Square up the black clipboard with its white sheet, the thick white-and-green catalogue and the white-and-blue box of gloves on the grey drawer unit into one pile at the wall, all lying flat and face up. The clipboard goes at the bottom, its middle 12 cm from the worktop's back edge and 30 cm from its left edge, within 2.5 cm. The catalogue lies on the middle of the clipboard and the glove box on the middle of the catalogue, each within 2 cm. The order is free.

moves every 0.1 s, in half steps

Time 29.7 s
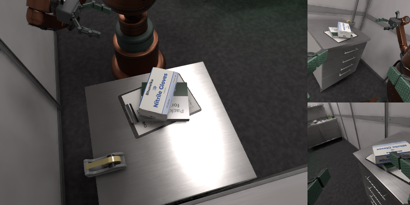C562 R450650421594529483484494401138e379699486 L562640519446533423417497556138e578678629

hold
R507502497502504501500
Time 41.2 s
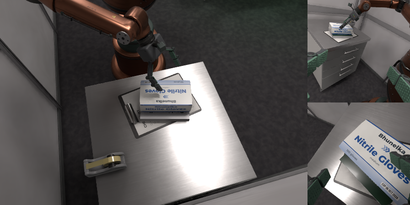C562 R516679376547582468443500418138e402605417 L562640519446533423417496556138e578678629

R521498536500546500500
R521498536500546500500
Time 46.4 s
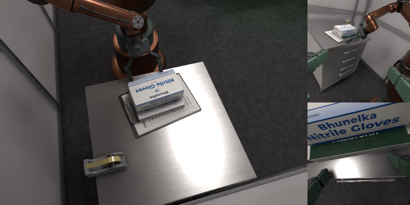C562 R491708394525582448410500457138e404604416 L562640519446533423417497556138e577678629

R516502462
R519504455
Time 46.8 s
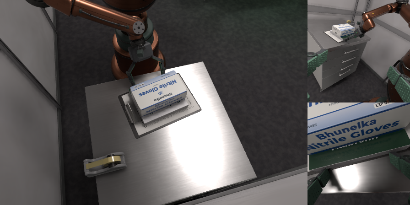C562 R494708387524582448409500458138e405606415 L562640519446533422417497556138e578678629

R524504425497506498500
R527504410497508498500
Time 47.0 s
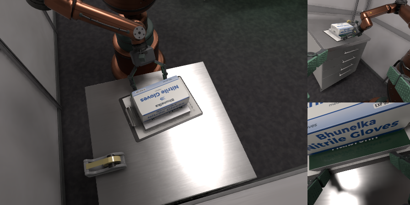C562 R496708380523581447408500460138e406608414 L562640519446533422417497556138e577678630

R529504404497510498500
R529504399496510499500
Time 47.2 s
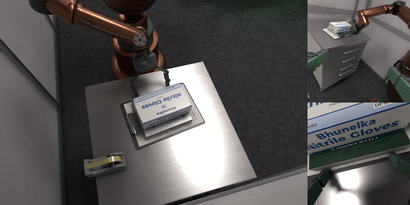C562 R499708371522581446407501463138e408611413 L562640519446533422417497556138e577678629

R529504399496510499500
R528504398496512499500e534540485
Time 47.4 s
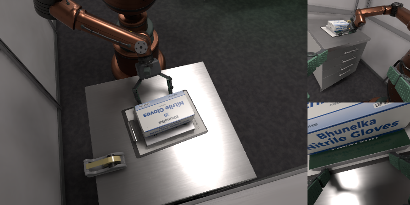C562 R502708362521580444406500465138e410615411 L562640519446533422417497556138e577678630

R528504398497512498500
R528504398497512501500
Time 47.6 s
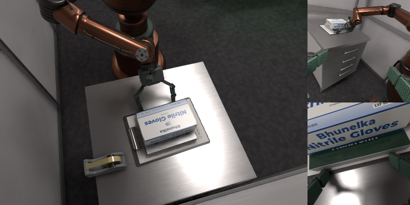C562 R504708353519580443405501469138e413619410 L562640519446533423417497556138e578678629

R528504398497510501500
R525504399497508501500
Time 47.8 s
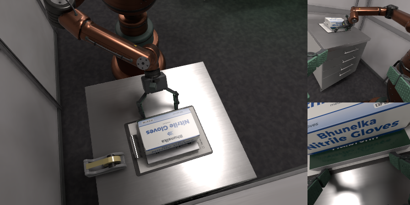C562 R507708343517580443404500471138e418623408 L562640519446533422417497556138e578678629

R522504404497506498500
R519504411
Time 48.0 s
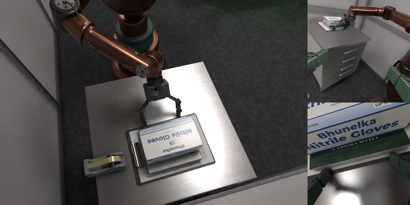C562 R509708335517580442404500473138e422627408 L562640519446533422417497556138e578678629

R516504422
R514504430497502501500
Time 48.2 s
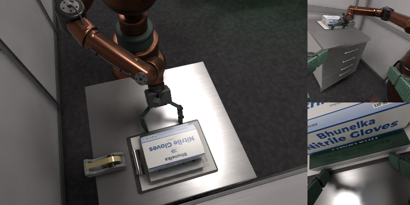C562 R510708328517580442404501473138e425630407 L562640519446533422417497556138e578678629

R513504438
R510504446
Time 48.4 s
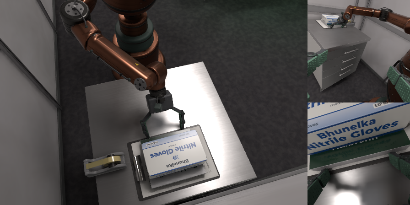C562 R511708322517579441404500473138e429632406 L562640519446533422417497556138e578678629

R507504461498502499500
hold
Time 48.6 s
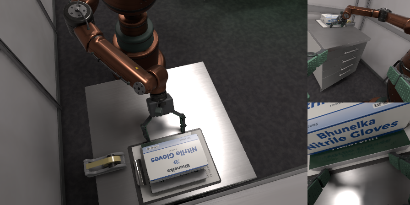C562 R512708319517579441404500473138e431634406 L562640519446533422417497556138e578678629

hold
hold
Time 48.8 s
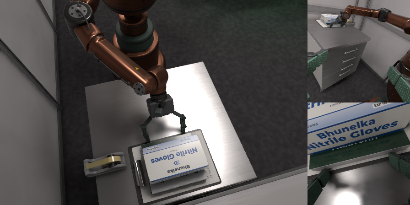C562 R512708319517579441404500473138e432634406 L562640519446533423417497556138e578678629

R497490515
R492474533500500500500
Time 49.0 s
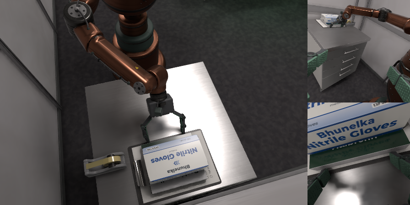C562 R512707320517579441404500474138e431633406 L562640519446533423417496556138e578678629

R486452553
R482434563
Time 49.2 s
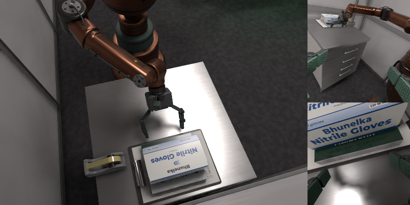C562 R510702325517578440404500473138e427630407 L562640519446533423417496556138e578678629

R482420570
R481412574
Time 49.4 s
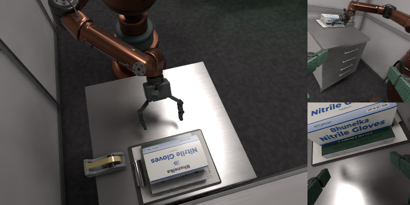C562 R509695331517578440404500473138e422624407 L562640519446533423417496556138e578678629

R480408573
R479412570
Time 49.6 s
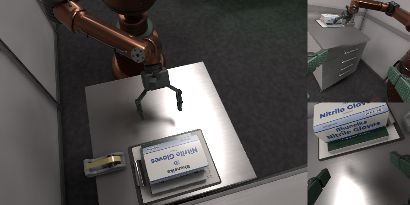C562 R507686338517578440404501473138e417617409 L562640519446533423417496556138e578678629

R484430556
R489450541
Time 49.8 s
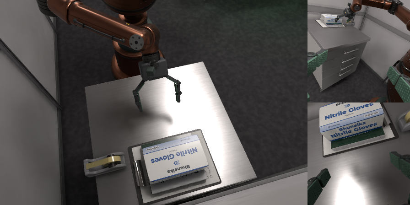C562 R505680343517578440404500473138e414612411 L562640519446533423417497556138e578678629

R495474521
hold
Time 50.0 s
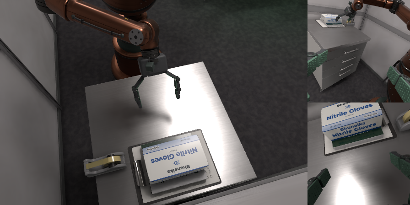C562 R505678345517579440404500473138e413610411 L562640519446533423417496556138e578678629

R501498503
hold
R499498502
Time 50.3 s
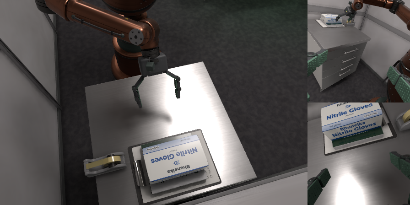C562 R505678345517579441404500473138e413610411 L562640519446533423417496556138e578678629

hold
hold
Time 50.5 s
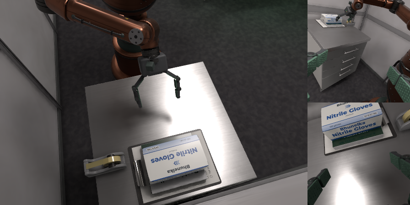C562 R505678345517579441404500474138e413610411 L562640519446533423417496556138e578678629

hold
hold
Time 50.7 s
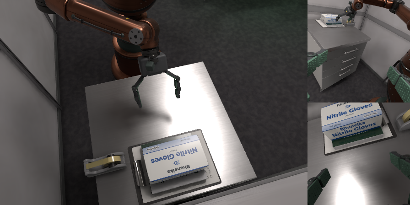C562 R505678345517579441404500473138e413610411 L562640519446533423417496556138e578678629

hold
hold
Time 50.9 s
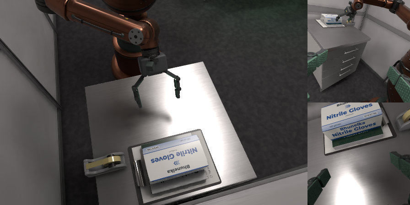C562 R505678345517579441404500473138e413610411 L562640519446533423417496556138e578678629

hold
hold
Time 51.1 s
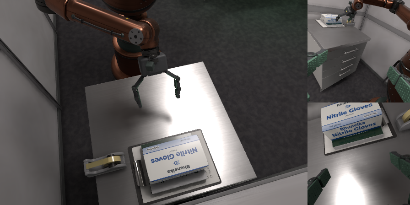C562 R505678345517579441404500473138e413610411 L562640519446533423417496556138e578678629

done
